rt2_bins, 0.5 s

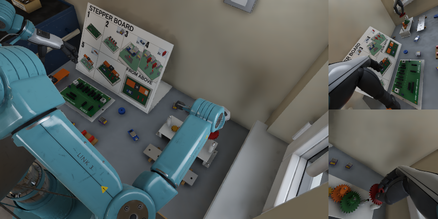R 311 -613 146, 0 0 -100, 85 -52 0, 11, tips 15 32 125, 22 58 125, 4 59 125. L 367 -15 180, 0 0 -100, -59 80 0, 96, tips 15 12 123, 21 -106 124, 4 -106 125. Base. Camera -119 -539 786, 57 12 -81, 31 -95 7

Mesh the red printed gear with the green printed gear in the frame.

0 123 135 125 124 124 128 255 128 128 128 128 128 128 128 128 128 128 128 128 128 128 128 0 128 128 128 128 128 128 128 128 128 128 128 128
